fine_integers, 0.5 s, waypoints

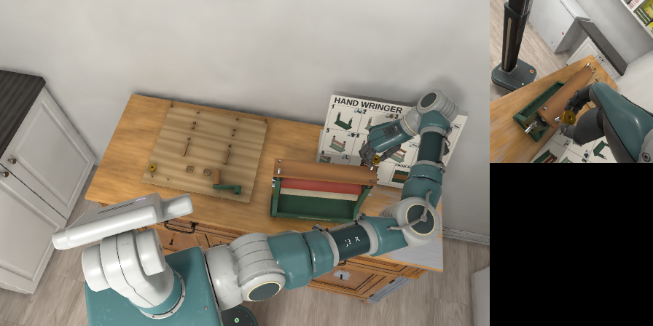R 306 -613 291, 0 0 -100, 15 99 0, 22, tips 15 28 125, 24 65 126, 6 65 125, -10 43 56, -22 42 51. Base. Camera -107 -113 1256, 47 -13 -88, -30 -95 -2
30563,-61350,29141,-2401,-31317,70,2170,1470,2809,12461,2375,6456,12554,595,6503,12498,-1001,4295,5555,-2195,4193,5096,0,0,0

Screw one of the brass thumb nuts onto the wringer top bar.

30078,-61177,28273,-2397,-31299,41,662,1678,4622,11954,2217,5501,12272,591,5741,12228,-995,4256,5573,-2131,4109,5145,-6,-9,-2
